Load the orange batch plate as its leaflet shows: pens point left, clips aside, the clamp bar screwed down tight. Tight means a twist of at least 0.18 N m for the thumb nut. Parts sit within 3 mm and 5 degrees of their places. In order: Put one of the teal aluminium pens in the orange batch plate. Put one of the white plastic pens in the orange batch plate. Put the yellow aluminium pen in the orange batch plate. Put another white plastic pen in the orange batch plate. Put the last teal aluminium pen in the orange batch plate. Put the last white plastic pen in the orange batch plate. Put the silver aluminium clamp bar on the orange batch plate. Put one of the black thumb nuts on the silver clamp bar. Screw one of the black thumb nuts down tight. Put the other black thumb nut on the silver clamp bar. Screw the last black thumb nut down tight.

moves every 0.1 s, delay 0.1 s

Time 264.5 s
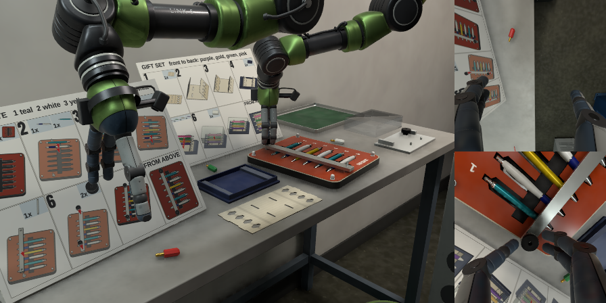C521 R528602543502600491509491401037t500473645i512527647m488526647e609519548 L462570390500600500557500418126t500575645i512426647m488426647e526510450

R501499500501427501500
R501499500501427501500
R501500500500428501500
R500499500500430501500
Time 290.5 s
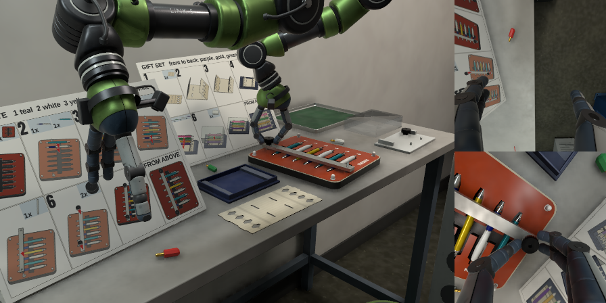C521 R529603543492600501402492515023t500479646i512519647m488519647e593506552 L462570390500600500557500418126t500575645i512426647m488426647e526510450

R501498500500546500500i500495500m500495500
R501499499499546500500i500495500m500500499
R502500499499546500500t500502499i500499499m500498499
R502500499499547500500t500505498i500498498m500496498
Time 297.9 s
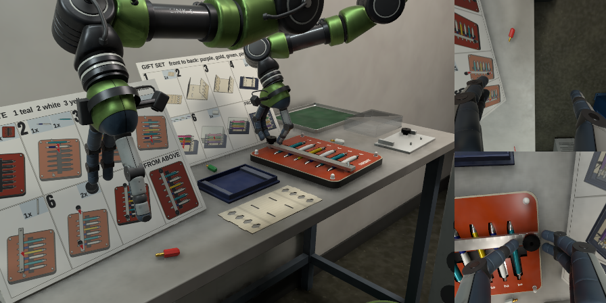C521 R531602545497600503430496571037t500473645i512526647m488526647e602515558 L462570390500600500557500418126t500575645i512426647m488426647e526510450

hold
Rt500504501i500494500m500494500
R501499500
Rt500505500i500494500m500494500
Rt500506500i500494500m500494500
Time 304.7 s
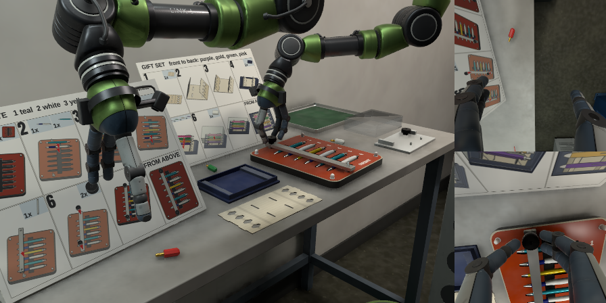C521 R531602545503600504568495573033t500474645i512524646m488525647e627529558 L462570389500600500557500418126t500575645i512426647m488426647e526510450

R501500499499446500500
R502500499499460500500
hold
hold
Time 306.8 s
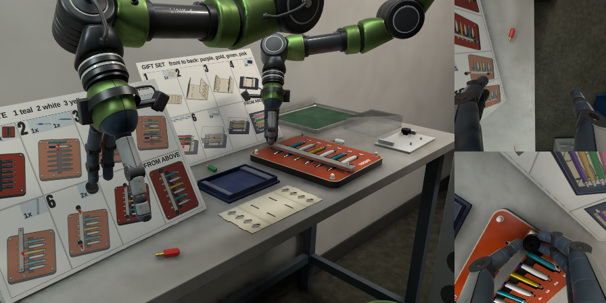C521 R531602545500600504509496599022t500481646i512520646m488519647e617525560 L462570390500600500557500418126t500575645i512426647m488426647e526510450

Rt500499500i500496501m500500499
Ri500496501
Ri500495500m500500499
Rt500506498i500497498m500495499
Rt500514495i500491496m500489497
Rt500520492i500486494m500484495
Rt500516494i500489496m500488496
Rm500488496
hold
hold
hold
R502498500
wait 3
R502498500500505500500
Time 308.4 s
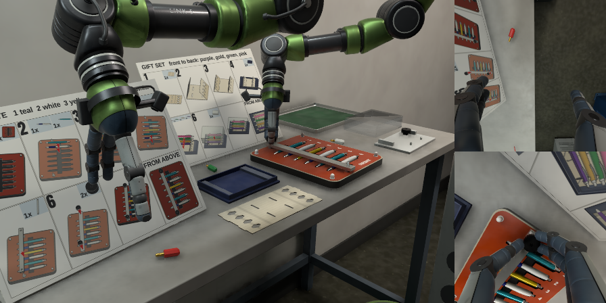C521 R531602545500600504509496599017t500483645i512516646m488517646e617525560 L462570390500600500557500418126t500575645i512426647m488426647e526510450

R502498500500511500500
R502498499500516500500
R502498499500518500500t500516493i500487495m500485494
R502498499500514501500t500518492i500486494m500483493
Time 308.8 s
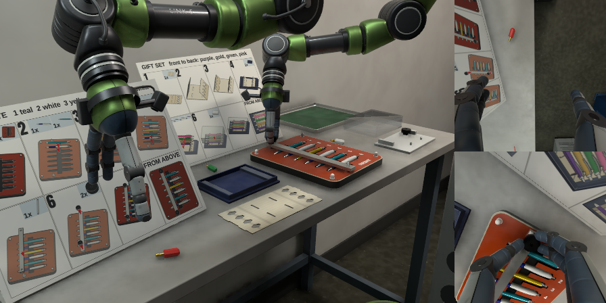C521 R531602545501600504520496598017t500483645i512516646m488517646e618525559 L462570390500600500557500418126t500575645i512426647m488426647e526510450

Rt500520491i500484494m500482493
hold
hold
R502498500500501500500
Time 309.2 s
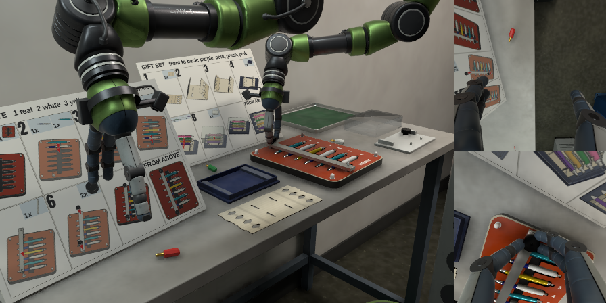C521 R531602545500600504529496596017t500483645i512516646m488517646e620527559 L462570390500600500557500418126t500575645i512426647m488426647e526510450

hold
R502498500500502500500
R502498500500507500500
R501498500500514500500
R501498499500519500500
R501498499500521500500
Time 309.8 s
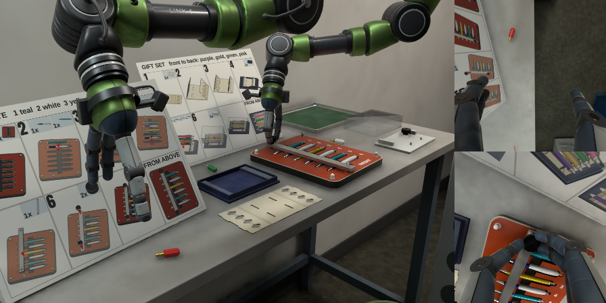C521 R531602545501600504534495594017t500483645i512515646m488517646e621527559 L462570390500600500557500418126t500575645i512426647m488426647e526510450

R501498499499516501500
R501498499499510501500
Rm500481492
hold
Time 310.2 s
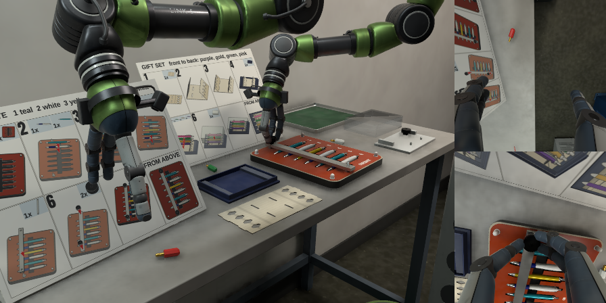C521 R531602545502600504550496587017t500483645i512515646m488517646e624528559 L462570390500600500557500418126t500575645i512426647m488426647e526510450

hold
R501498499500504500500
R501498499500507500500
R502498500500509500500
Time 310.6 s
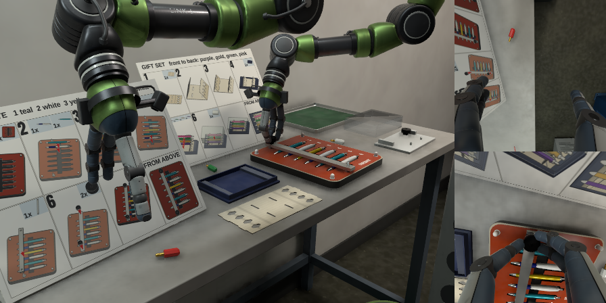C521 R531602545502600504551496586017t500483645i512515646m488517646e624528559 L462570390500600500557500418126t500575645i512426647m488426647e526510450

R502498500500510500500
R502498500500510500500
R502498500500511500500
R502498500500511501500
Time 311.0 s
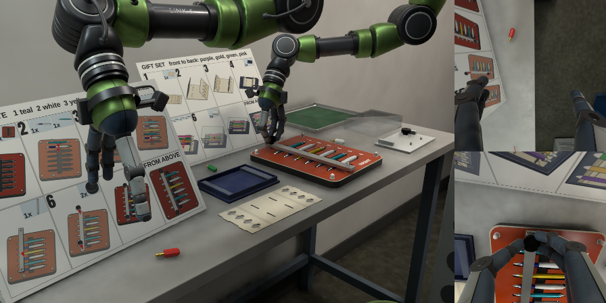C521 R530602545502600503559496581017t500483645i512515646m488517646e625529559 L462570390500600500557500418126t500575645i512426647m488426647e526510450

R501498499500510501500
hold
R501497499500505500500
hold
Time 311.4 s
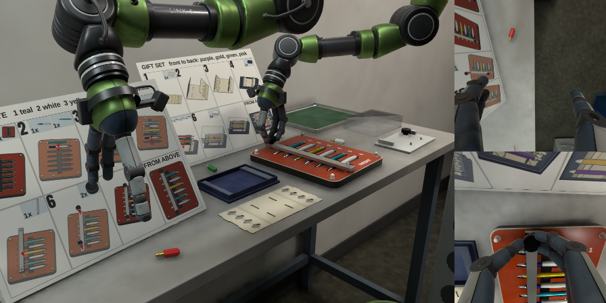C521 R530602545502600503566496575017t500483645i512515646m488518646e626529558 L462570390500600500557500418126t500575645i512426647m488426647e526510450

hold
R502498499
hold
Rt500515494i500489496m500484494
R502497499t500505498i500496498m500495498
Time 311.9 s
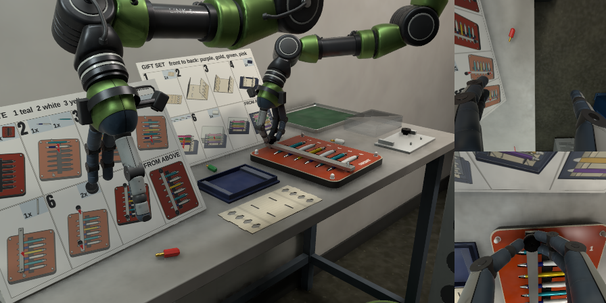C521 R530602545503600503568496573017t500483645i512515646m488518646e626529558 L462570390500600500557500418126t500575645i512426647m488426647e526510450

Rt500499500i500501500m500501500
R503497500t500498500i500502500m500502500
Rt500497500i500503500m500503500
R503498500t500496500i500504500m500503500
Rt500491500i500511499m500508500
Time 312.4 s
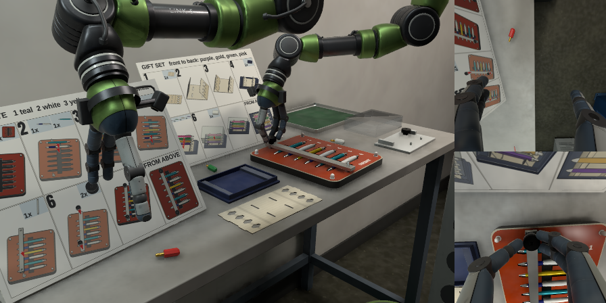C521 R531602545502600503568496573023t500479645i512519647m488521647e627529558 L462570390500600500557500418126t500575645i512426647m488426647e526510450

Ri500512499m500506500
Ri500508500
Ri500502500m500502500
hold
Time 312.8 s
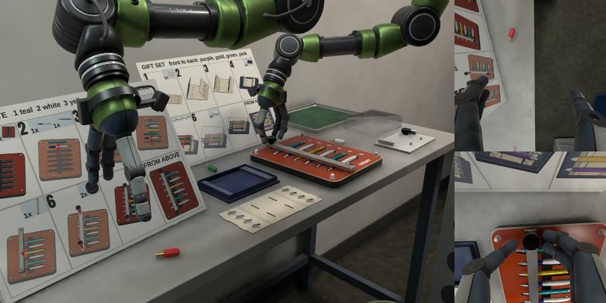C521 R531602545503600503568496573040t500471645i512529646m488527647e627529558 L462570390500600500557500418126t500575645i512426647m488426647e526510450

R502498499
R502497499
R502492499
R501487499
R501480500
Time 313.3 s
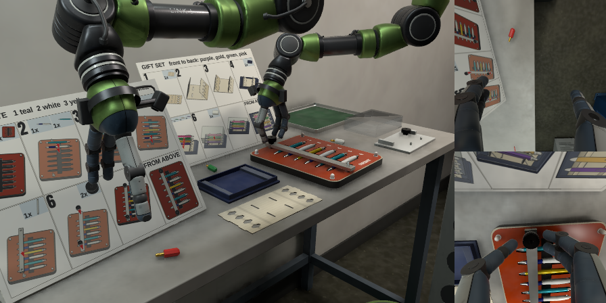C521 R531600545503600503568496573040t500471645i512528646m488528647e627529558 L462570390500600500557500418126t500575645i512426647m488426647e526510450

R502477500
R502477500
R502481500
R501487500
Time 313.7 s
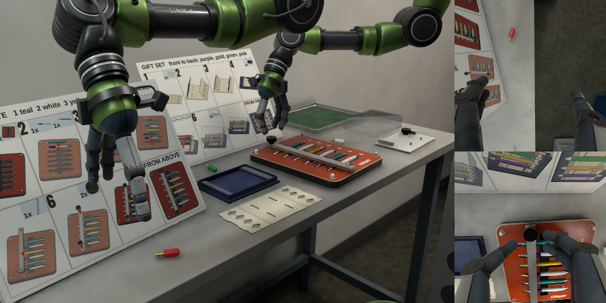C521 R531594545503600503568496573040t500471645i512528646m488528647e628530558 L462570390500600500557500418126t500575645i512426647m488426647e526510450

hold
hold
hold
hold
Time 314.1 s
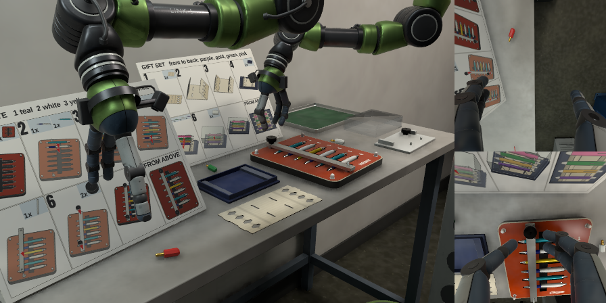C521 R531592545503600503568496573040t500471645i512528646m488528647e628530558 L462570390500600500557500418126t500575645i512426647m488426647e526510450

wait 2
L501499501 B498500499
L500499502 B497500499
L500499502 B495500499
R502499499 L500498502 B495500498
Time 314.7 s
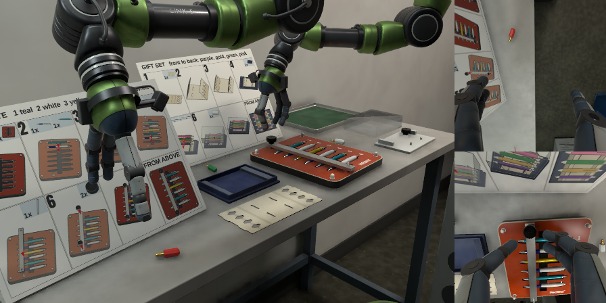C521 R531592545503600503569496573040t500471645i512528646m488528647e629530558 L462570390500600500557500418126t500575645i512426647m488426647e526510450

L499499502500499500500 B493500497
L498499503 B492500497
L497499504 B491501497
L497498504500499500500 B490501497
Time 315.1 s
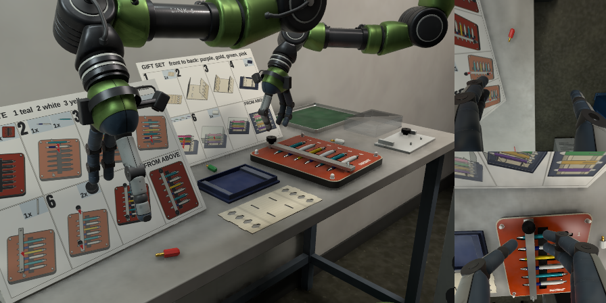C521 R534592543503600503569496572040t500471645i512528646m488528647e631530556 L462570390500600500557500418126t500575645i512426647m488426647e527510449

L496498505 B489501496
L496499505 B488500496
L496498506500499501500 B487500495
L495498506 B486500495
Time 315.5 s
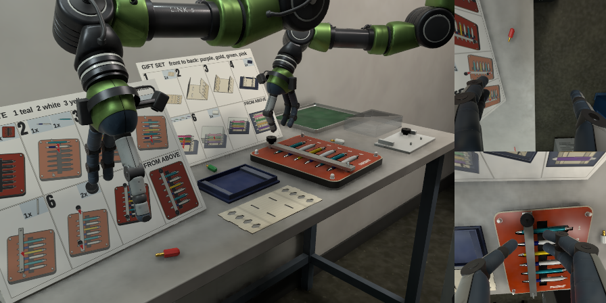C521 R537592541503600503570496571040t500471645i512528646m488528647e634530552 L462570389500600500557500418126t500575645i512426647m488426647e527509447

L495498507500498500500 B485501495
L494499507 B484501495
L494500507 B484500495
L494499507500499500500 B483500494
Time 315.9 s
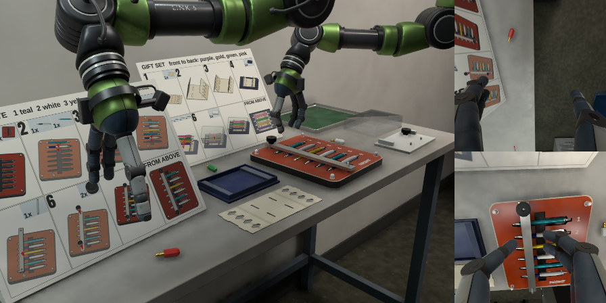C521 R542592537503600503571496570040t500471645i512528646m488528647e639530548 L462570389500600500557500418126t500575645i512426647m488426647e529508444

L494498508500498500500 B483501494
L493498508 B482501494
L493499508 B483500494
L493500508500499500500 B482500494
